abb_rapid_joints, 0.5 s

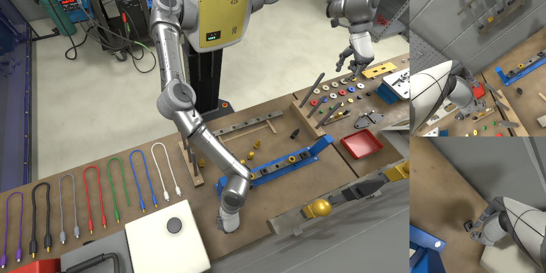R joints 79 32 -103 50 83 -56 40, 811 -292 862, -34 -24 -91, 94 -9 -33, 5, tips 16 36 134, 17 65 135, 7 47 80, -11 44 71. L joints 104 98 -102 141 64 -58 74, 540 331 1147, 0 0 -100, -100 0 0, 22, tips 14 -24 134, 16 -78 135, 7 -47 80, -11 -44 71. Torso joints 761. Base. Camera 879 -390 1727, -44 18 -88, 38 92 0
T_ROB_R: MoveAbsJ [79.3,32.1,-103.4,49.6,82.8,-56.1,40.5], vmax, fine, tool0;
T_ROB_R: g_MoveTo 4.5;
T_ROB_R: Set_thumb [16.1,35.7,134.2];
T_ROB_R: Set_index [16.7,65.5,135.3];
T_ROB_R: Set_middle [6.7,47.3,80.0];
T_ROB_R: Set_ring [-10.9,43.6,71.1];
T_ROB_L: MoveAbsJ [103.5,98.1,-102.5,140.7,63.9,-58.2,73.6], vmax, fine, tool0;
T_ROB_L: g_MoveTo 21.6;
T_ROB_L: Set_thumb [14.3,-24.3,133.6];
T_ROB_L: Set_index [16.2,-77.5,135.5];
T_ROB_L: Set_middle [6.7,-46.8,79.7];
T_ROB_L: Set_ring [-11.0,-43.7,71.0];
Set_torso [761.4];
Set_base [0.0,0.0,0.0];

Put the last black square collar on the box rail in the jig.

T_ROB_R: MoveAbsJ [79.3,32.3,-103.5,50.0,82.5,-55.9,40.8], vmax, fine, tool0;
T_ROB_R: Set_thumb [15.6,35.5,134.2];
T_ROB_R: Set_index [16.2,65.8,135.3];
T_ROB_R: Set_middle [6.3,46.9,79.6];
T_ROB_R: Set_ring [-10.4,43.5,71.2];
T_ROB_L: g_MoveTo 21.2;
T_ROB_L: Set_thumb [14.6,-24.5,133.7];
T_ROB_L: Set_index [16.0,-77.2,135.5];
T_ROB_L: Set_middle [7.1,-46.9,80.1];
T_ROB_L: Set_ring [-11.0,-43.3,70.4];
Set_base [0.0,-0.1,0.0];
